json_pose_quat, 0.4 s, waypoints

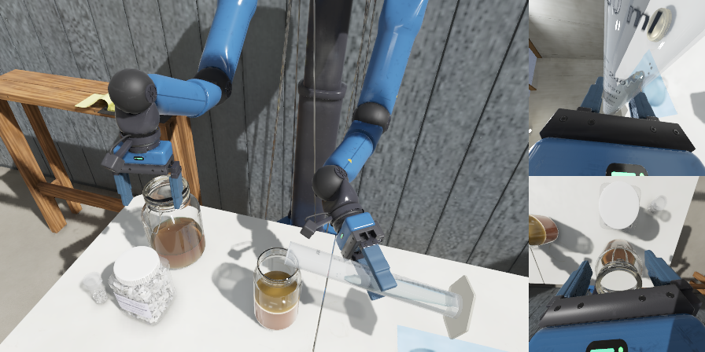R 680 -216 233, 11 2 -99, 22 -98 1, 94. L 720 243 184, 78 55 -30, -28 -12 -95, 45. Camera 1124 156 710, -75 -23 -62, -29 96 0
{"right": {"position": [0.680, -0.216, 0.233], "rotation": [0.002, -0.992, -0.111, -0.055], "gripper": 0.094}, "left": {"position": [0.720, 0.243, 0.184], "rotation": [0.535, -0.701, 0.395, -0.258], "gripper": 0.045}}

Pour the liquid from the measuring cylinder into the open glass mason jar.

{"right": {"position": [0.680, -0.216, 0.234]}, "left": {"position": [0.719, 0.243, 0.190], "rotation": [0.552, -0.688, 0.401, -0.247], "gripper": 0.036}}
